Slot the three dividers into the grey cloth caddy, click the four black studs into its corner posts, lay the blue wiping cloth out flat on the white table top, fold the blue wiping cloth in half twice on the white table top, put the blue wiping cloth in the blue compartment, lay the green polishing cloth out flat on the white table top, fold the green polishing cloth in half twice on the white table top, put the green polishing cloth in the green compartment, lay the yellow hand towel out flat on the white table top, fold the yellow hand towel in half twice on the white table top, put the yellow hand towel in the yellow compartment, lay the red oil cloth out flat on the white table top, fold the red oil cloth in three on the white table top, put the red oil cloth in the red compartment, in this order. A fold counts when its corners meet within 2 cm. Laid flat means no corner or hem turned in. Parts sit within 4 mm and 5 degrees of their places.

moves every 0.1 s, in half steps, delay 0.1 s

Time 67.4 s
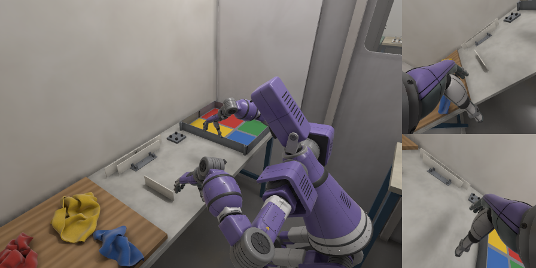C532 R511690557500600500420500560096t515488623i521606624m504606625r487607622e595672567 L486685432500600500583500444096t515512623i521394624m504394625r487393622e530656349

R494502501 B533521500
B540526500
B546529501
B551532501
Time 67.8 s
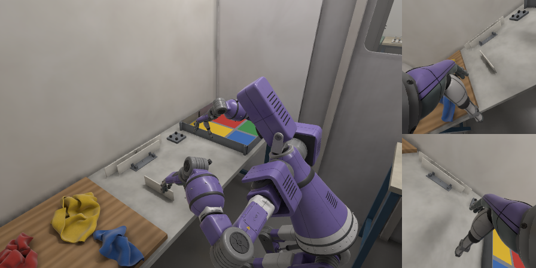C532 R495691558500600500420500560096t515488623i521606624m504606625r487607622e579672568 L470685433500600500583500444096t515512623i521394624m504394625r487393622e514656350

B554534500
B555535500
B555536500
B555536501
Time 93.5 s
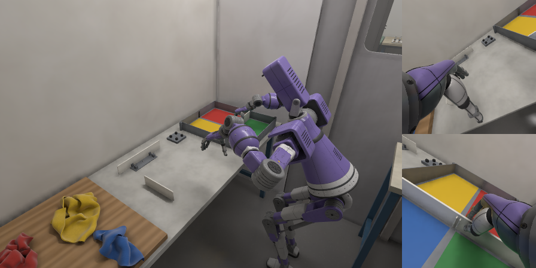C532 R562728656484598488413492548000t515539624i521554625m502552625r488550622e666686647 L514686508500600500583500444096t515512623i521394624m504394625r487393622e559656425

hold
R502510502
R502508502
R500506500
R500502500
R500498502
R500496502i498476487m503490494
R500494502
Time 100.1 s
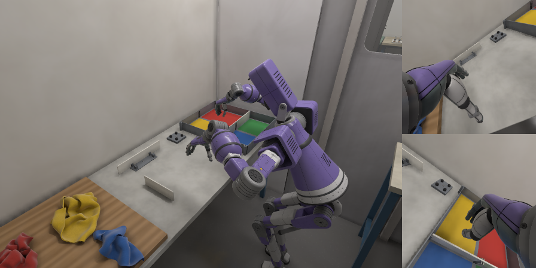C532 R527693621500600500420500560024t515527624i521566625m504566625r487567622e611676635 L493686496500600500583500444096t515512623i521394624m504394625r487393622e539657414

B516534499
B517535499
B518537499
B517537499
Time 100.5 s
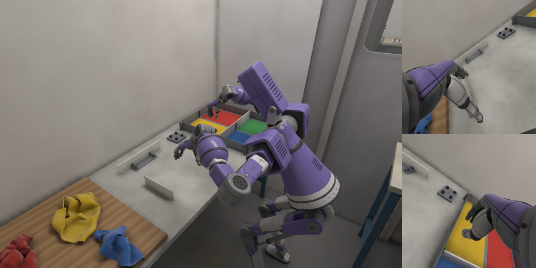C532 R512693613500600500420500561024t515527624i521566625m504566625r487567622e597676627 L479686488500600500582500443096t515512623i521394624m504394625r487393622e525657406

B517538499
B518539499
B519539499
B518539499
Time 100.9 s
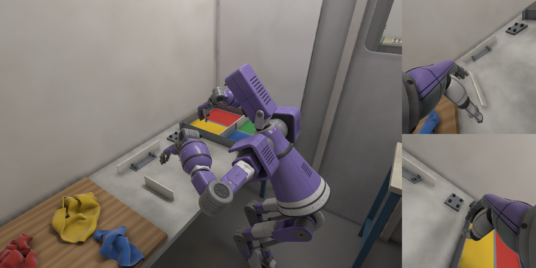C532 R497693604500600500421500561024t515527624i521566625m504566625r487567622e581676617 L463686479500600500582500443096t515512623i521394624m504394625r487393622e509657397

B518539499
B518539499
B518538499
B518538499
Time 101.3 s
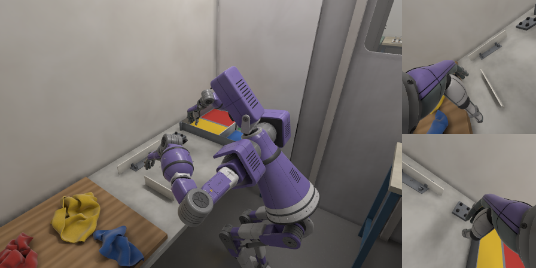C532 R481693594500600500421500561024t515527624i521566625m504566625r487567622e566676608 L446686470500600500582500443096t515512623i521394624m504394625r487393622e492657388

B517536500
B516534500
B515533499
B515531499
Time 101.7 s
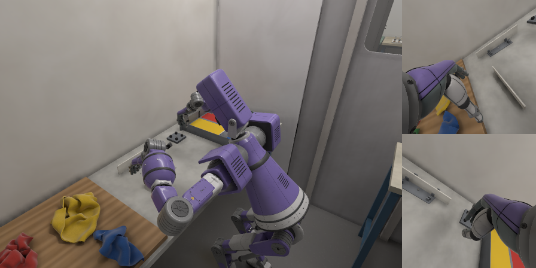C532 R466693586500600500421500561024t515527624i521566625m504566625r487567622e550676599 L431686461500600500582500443096t515512623i521394624m504394625r487393622e477657379

B514529499
B513528499
B512526499
B510523500
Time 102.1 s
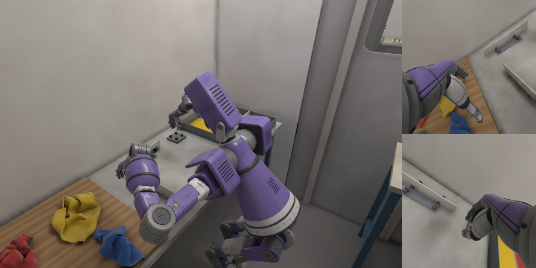C532 R454693579500600500421500561024t515527624i521566625m504566625r487567622e538676592 L419686455500600500582500443096t515512623i521394624m504394625r487393622e464657372

B509520500
B508517499
B507515499
B506512500
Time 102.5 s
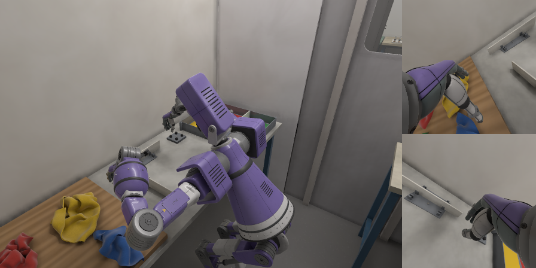C532 R446693575500600500421500562024t515527624i521566625m504566625r487567622e530676587 L411686450500600500582500442096t515512623i521394624m504394625r487393622e455657367

B505509500
B503506500
hold
hold
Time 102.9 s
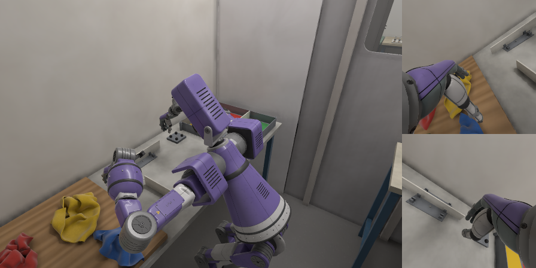C532 R442693573500600500421500562024t515527624i521566625m504566625r487567622e526676584 L407686448500600500582500442096t515512623i521394624m504394625r487393622e451657365

hold
hold
hold
R495502497 L503502505500506500500t500499500i500501500r500501500
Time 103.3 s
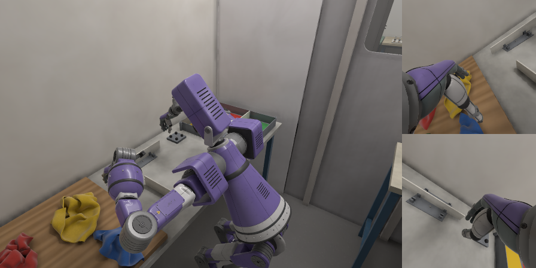C532 R443693573500600500421500561024t515527624i521566625m504566625r487567622e526676584 L408686448500600500582500442096t515512623i521394624m504394625r487393622e451657365

R489504496500498500500 L509504512500516500500t500493502i500504501m500502500r500504500
R482506494 L514508517500524500500t500499501i500501501r500502500
R480508492500498500500 L517510523500530500500t500493502i500505501r500505500
R477506491500496500500 L518510527500532500500t500487502i500508502m500503500
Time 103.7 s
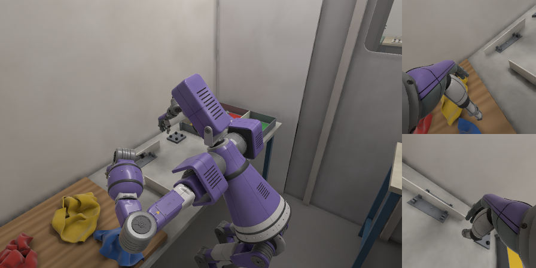C532 R440694572500600500421500561024t515527624i521566625m504566625r487567622e524676584 L410687451500600500573500432096t515509624i521396625m504395625r488396622e450657365

R477506491500496500500 L518510527500532500500t500495500i500503500m500505500r500504500
R477506491 L518512527500534500500m500505500r500504500
R477506491500498500500 L518512527502534500500t500502499i500494498m500505500r500505500
R477506491500496500500 L516510527502532498500i500495498m500505500
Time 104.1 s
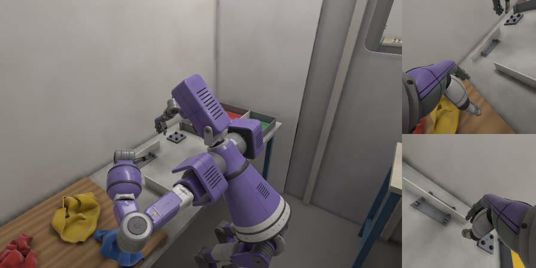C532 R435696570501600500419500559024t515527624i521566625m504566625r487567622e519677582 L414689457499600500554500416084t515502625i521405627m504400625r488402622e447660367

R475504491 L516510527500532498500t500496500i500498498m500505500r500505500
R475506491500496502500 L516510525500532500500i500501498m500505500
R477508491 L517510523500532500500t500494500i500497499m500502500r500501500
R479508490500498500500 L520510524500532500500t500481500i500505501m500507500r500502500
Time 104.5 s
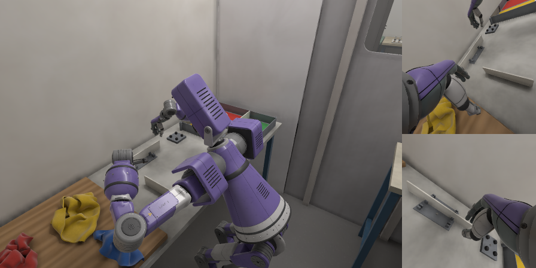C532 R430697568500600500417500556024t515527624i521566625m504566625r487567622e515677580 L418692463500600500531500405077t515498625i521406626m504407625r488407622e442665370

R477506489500496500500 L521510528500532500500t500497500i500503500m500505500r500505500
R473504490500496500500 L521510528500534500500t500500499i500508499m500505500
R473504490 L521510528500534500500t500503499i500505498m500505500r500505500
R475506491500498500500 L520510526500532500500t500501500i500503500m500501500
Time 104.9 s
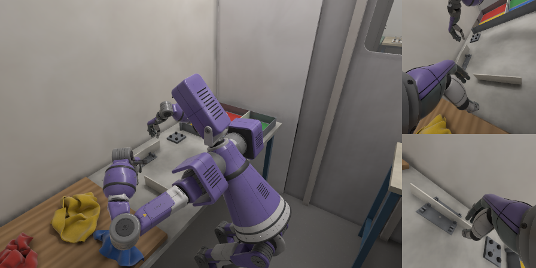C532 R424698565500600500416500555024t515527624i521566625m504566625r487567622e511678578 L422694469500600500506500400066t515492624i521410626m504412625r488411622e436671376

R475508491500496500500 L518510525500532500500t500489500i500502501m500504500r500504500
R475508491500496502500 L518510527500532500500t500498500i500503500m500502500r500502500
R475508491500496502500 L518510527500532500500t500496500i500506499m500505500r500505500e476522538
R477508491 L520512526500534500500t500499500i500508499m500505500r500505500
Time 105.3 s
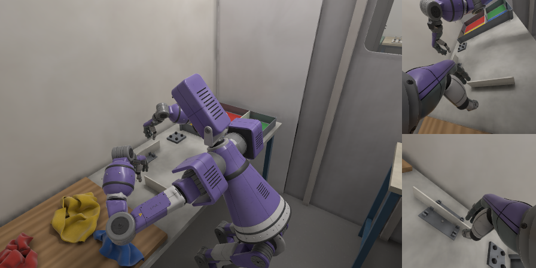C532 R419700563500600500415500552024t515527624i521566625m504566625r487567622e506678576 L426696475500600500482500402056t515487624i521415626m504416625r488415622e429678384

R477506491500498500500 L521512528500534500500t500496500i500505500m500505500r500505500
R477506491500496500500 L520512526500532498500i500505500m500505500r500505500
R475504489 L520510526500532498500t500497500i500505500m500505500r500505500
R477506491500498500500 L518510525500532500500t500497500i500505500m500505500r500505500
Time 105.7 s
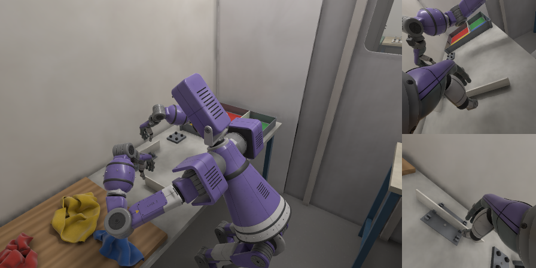C532 R414701561500600500414500550024t515527624i521566625m504566625r487567622e503678573 L431698480500600500458500409046t515484624i521422625m504422625r488422622e424683394

R477506491500496500500 L518510525500534500500t500496500i500505500m500505500r500505500
R477506491 L518512527500532500500t500496500i500505500m500504500r500505500
R477508491500498502500 L520512526500532500500t500496500i500505500m500504500r500505500
R482506492500498502500 L517508521500526500500t500496500
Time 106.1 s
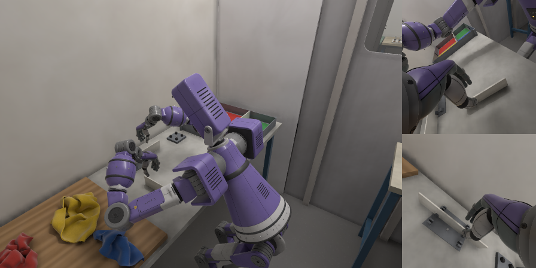C532 R409702559501600500413501549024t515527624i521566625m504566625r487567622e499678570 L435701486500600500437500423036t515480624i520428625m504428625r488428622e421688404

R487504495500498500500 L512506516500518500500t500494499i500503500
R493502497500498500500 L506502509t501486497i500507499m500504499
R498500498 L503500503500502500500t500499500i500501500m500501500
L500500500i501498500
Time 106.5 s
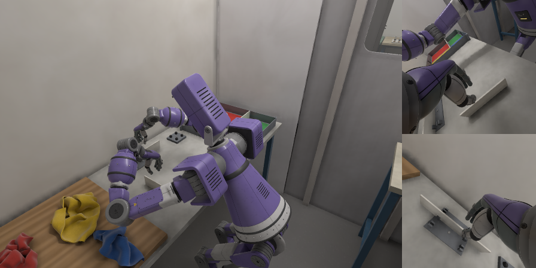C532 R406703558500600500412500547024t515527624i521566625m504566625r487567622e496678568 L437702489500600500428500430021t516470623i520434625m504432625r488430622e419690411

hold
R500502500 L500502500m500499500
R494512501 L502514502i500499500
R484524503 L503528505i500501500
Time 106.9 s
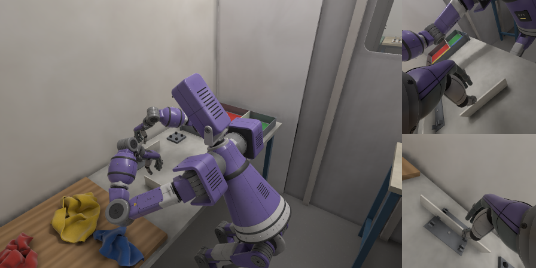C532 R406704558500600500412500547024t515527624i521566625m504566625r487567622e497678568 L437702489500600500428500431029t515475624i521431625m504431625r488430622e419690411

R474536504e490508490 L504542507i500501500
R470546505 L504554507500498500500m500501500r500501500e510518488
R475548506 L504558509t500496499
R479548505 L504558507t500499500
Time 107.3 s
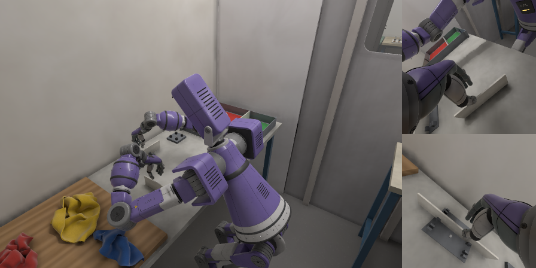C532 R401712559500600500412500547024t515527624i521566625m504566625r487567622e494680566 L438712491500600499429500430028t515475624i521432625m504431625r488431622e420693410

R488546503 L503550505
R496540501 L500540502
R500536500 L498536498t500501500
R500536500 L497536497
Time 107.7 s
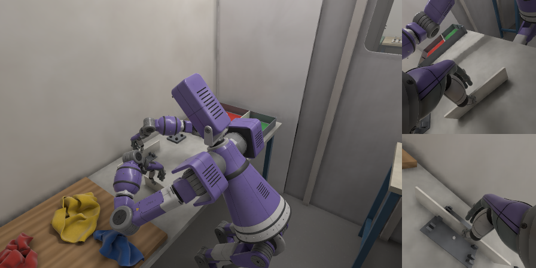C532 R398721560500600500412500547024t515527624i521566625m504566625r487567622e493684564 L438723492500600500429500430027t515474624i521432625m504432625r488431622e423698409

R500530500 L500530498
R500520500 L500522500
R500510500 L502510500
R500504500
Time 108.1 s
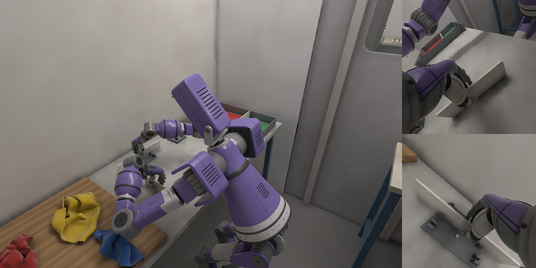C532 R398727560500600500412500547024t515527624i521566625m504566625r487567622e494688563 L438729491500600500429500430028t515475624i521432625m504432625r488431622e424700407

L500500500
hold
Rt500503500i500497500m500498500r500497500 Lt500498500i500502500m500502500r500503500
Rt500505500i500495500m500496500r500495500 Lt500496500i500504500m500505500r500505500
Ri500495500m500496500r500495500
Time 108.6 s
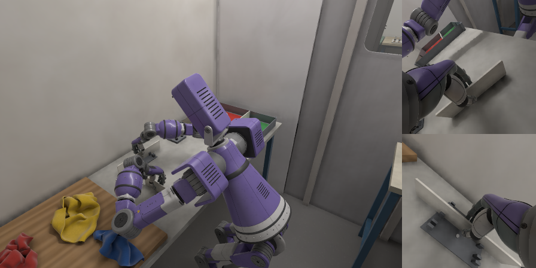C532 R398727560500600500412500547022t515528624i521565625m504565625r487565622e494688563 L438729491500600500429500430026t515474624i521433625m504433625r488433622e425700407

Rt500504500i500495500m500496500r500495500 Lt500496500i500504500m500505500r500505500
Rt500504500i500495500m500496500r500495500 Lt500497500i500504500m500505500r500505500
Rt500504500i500495500m500496500r500494500 Lt500497500i500504500m500505500r500505500
Rt500504500i500494500m500496500r500494500 Lt500497500i500504500m500505500r500505500
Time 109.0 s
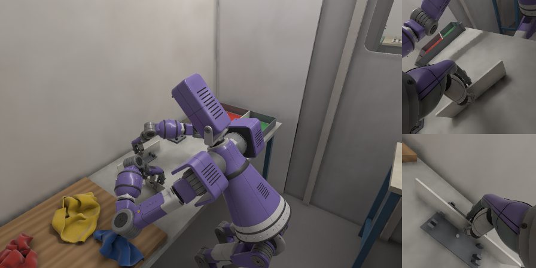C532 R398727560500600500412500547011t515534624i521559626m504560625r487559622e494688563 L438729491500600500429500430015t515469624i521438625m504439625r488439622e425700407

Rt500504500i500494500m500496500r500494500 Lt500496500i500504500m500505500r500505500
Rt500504500i500494500m500495500r500495500 Li500504500m500505500r500505500
Rt500499500i500499499m500495500 Lt500496500i500505500m500505500r500505500
Rm500495500 Lt500496500i500505500m500505500r500504500
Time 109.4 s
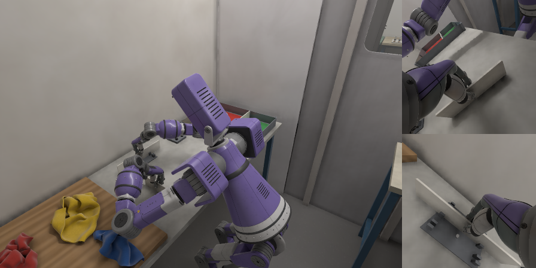C532 R398727560500600500412500547003t515536625i521554627m504555625r487552622e494688563 L438729491500600500429500430006t516465624i521443625m504445625r488445622e425700407

Rt500509497i500492497m500499499r500496500 Lt499496500i500505500r500503500
Rt502524491i499485495m500497497 Lt500499500i500503500m500501500r500503500
Rt504535483i498478491m501493495 Lt501486495i499507497m500503498r500503500
Rt504537481i497476489m501492496r502493497 Lt503472487i498514493m500507495
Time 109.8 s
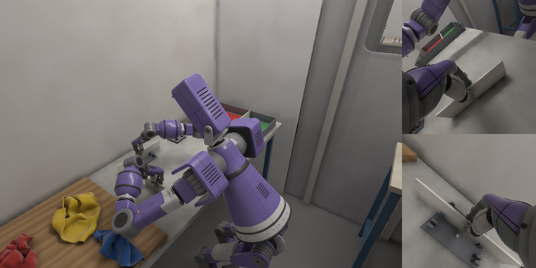C532 R398727560500600500412500547000t516538624i522553626m504552624r487549623e494688563 L438729491500600500429500430002t515464625i522446626m504448626r488450622e424700407

Ri497475488 Lt505464480i498520489m501510493
Rr502492496 Lt504466482r501506497
Rr501493496 Li499522489m501512494
Lt503468483r501506497
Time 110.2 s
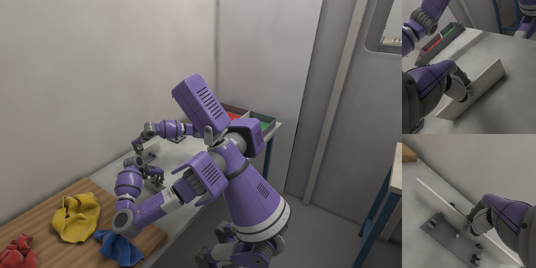C532 R398727560500600500412500547000t516538624i521553626m505551624r488549622e494688563 L438729491500600500429500430000t517460623i521446625m506448625r488451622e425700407

hold
hold
R502494500 L500492502
R502486500 L500484502
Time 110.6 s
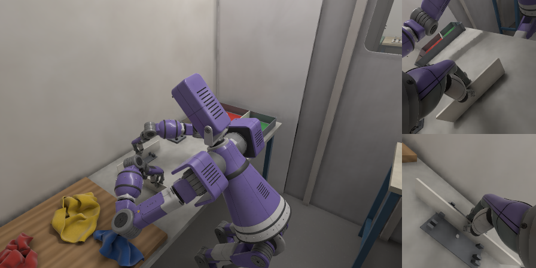C532 R398727560500600500412500547000t516538624i521553626m505551624r487548622e494688563 L438729491500600499429500430000t518461623i522446625m508449625r488453621e425700407

R500476500 L500474502
R498470500 L500468500
R498468498 L500466500
R500464498 L500464498
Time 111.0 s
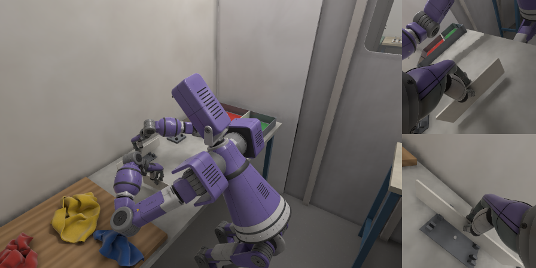C532 R398722560500600500412500547000t516538624i521553626m505551624r487548622e493686563 L438723492500600500429500430000t518461623i522446625m508449625r488453621e423698408

R505452497 L500454498
R511442495e503470512 L500446498
R522442499500498500500 L498446500e486474509
R534448505500492500500 L494448501
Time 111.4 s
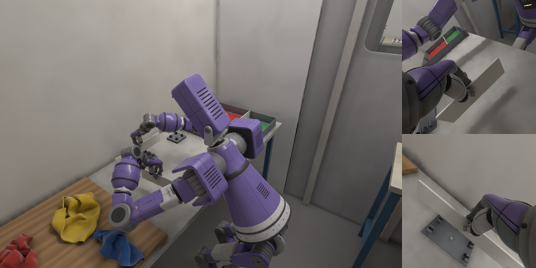C532 R400712559500600500412500547000t516538624i521553626m505551624r487548622e493681565 L438713491500600500429500430000t518461623i522446625m508449625r488453621e421695410

R542460513500484498500m500494497 L492462502
R549470520500476498500 L493472504
R559472524500472500500 L493474504t500467482m497512493
R565476524498472500500 L493476504
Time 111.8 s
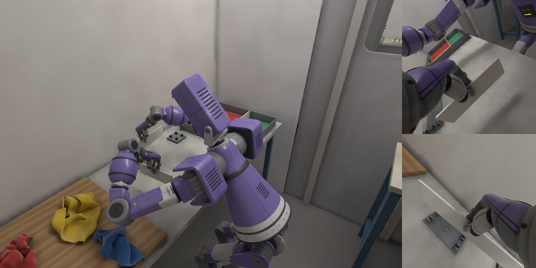C532 R410703562500600500406500534000t516538624i521553626m505551624r487547621e500678571 L436704492500600500429500430000t518461623i522446625m508449625r488453621e419691413

R565478526498472498500 L490476502
R558480528500472498500 L490480502
R551482528500472500500 L490484502
R542488523500472500500 L495490503
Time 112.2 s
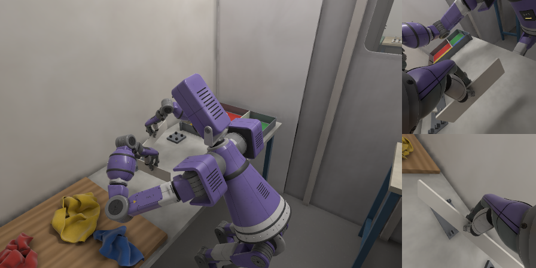C532 R423698568500600500401500514000t516538624i521553626m505551624r487547621e513679579 L434700492500600500429500430000t518461623i522446625m508449625r488453621e418688415

R534492523500472498500 L495492503m497513492
R528494524500472498500 L495494503
R528496524498472500500 L495496503t500467483m498512493
R528498526498472500500e525494509 L497498503m501509496
